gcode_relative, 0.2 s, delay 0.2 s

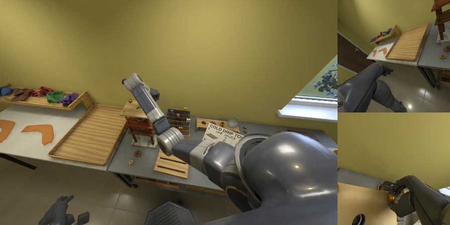R 651 -175 384, 1 0 -100, 56 -83 0, 14, tips 10 32 123, 24 62 125, 5 60 124, -10 43 56, -22 41 51. L 297 297 254, 13 4 -99, -95 -28 -13, 96, tips 15 12 123, 21 -106 124, 4 -106 125, -13 -107 122, -28 -104 102. Base. Head -26 46. Camera 105 -35 861, 63 -30 -72, -44 -90 0

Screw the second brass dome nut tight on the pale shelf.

T1 G91 G1 X0.1 Y0.3 Z-0.1 A0.0 B-0.3 C0.0 S0.6
T1 M100 (thumb) 1.3 0.3 -0.1
T1 M100 (index) 0.0 -0.9 0.0
T2 G91 G1 X-0.2 Y-0.3 Z0.2
